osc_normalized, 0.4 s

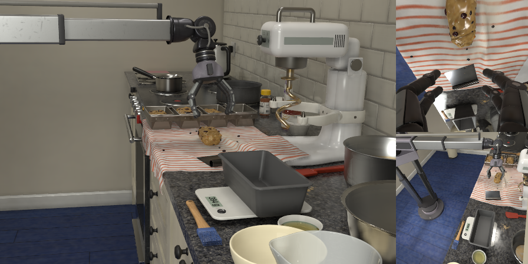R 763 746 121, 29 -16 -94, 71 69 10, 79, tips 19 -48 146, 18 47 147, -18 48 147, -18 -48 147. Camera 1545 -499 426, -54 81 -24, 83 56 2

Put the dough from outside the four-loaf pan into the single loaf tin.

[-0.260, 0.382, 0.001, 0.016, -0.009, -0.016, -0.26, 0.000, 0.000, 0.000, 0.000, 0.000, 0.000, 0.000, 0.000, 0.000, 0.000, 0.000, 0.000]
